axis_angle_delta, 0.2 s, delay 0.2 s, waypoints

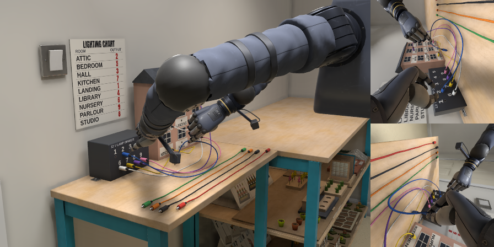R 535 24 878, 76 -2 -65, -5 99 -9, 0, tips 16 41 126, 18 52 126, 6 45 62, -10 43 56, -22 42 51. L 588 227 894, 82 -1 -57, -8 99 -14, 6, tips 15 -32 124, 16 -62 126, 7 -43 75, -10 -40 66, -21 -39 59. Base. Camera -183 1057 1199, 57 -79 -21, -81 -58 -1

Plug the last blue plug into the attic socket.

right position: -1.8 -0.1 -2.0; rotation: 0.89 -0.42 -0.20 2.6; thumb: 0.0 1.3 -0.4; index: 0.1 -1.2 -0.4; middle: 0.0 0.0 0.1; ring: 0.0 0.0 0.0; little: 0.1 -0.1 0.0
left position: 0.0 0.0 0.0; gripper: 0.6; thumb: 0.0 0.1 0.0; index: -0.1 0.1 0.0; middle: 0.0 0.0 0.0; ring: 0.0 0.0 0.0; little: 0.0 0.0 0.0
base: 0.0 0.0 0.0
